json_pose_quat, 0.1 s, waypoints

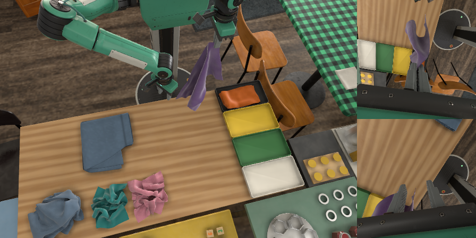R 495 -133 341, 1 0 -100, -81 -59 -1, 40. L 495 61 622, 1 0 -100, -100 0 -1, 2. Base. Camera 1035 -239 1293, -39 13 -91, 25 97 3
{"right": {"position": [0.495, -0.133, 0.341], "rotation": [0.002, -0.890, 0.455, -0.004], "gripper": 0.040}, "left": {"position": [0.495, 0.061, 0.622], "rotation": [0.001, -0.706, 0.708, -0.003], "gripper": 0.002}, "base": [0.000, 0.000, 0.000]}

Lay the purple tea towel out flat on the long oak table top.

{"right": {"position": [0.495, -0.150, 0.342], "rotation": [0.001, -0.936, 0.352, -0.002]}, "left": {"position": [0.494, 0.060, 0.622], "rotation": [0.001, -0.706, 0.708, -0.002], "gripper": 0.003}}
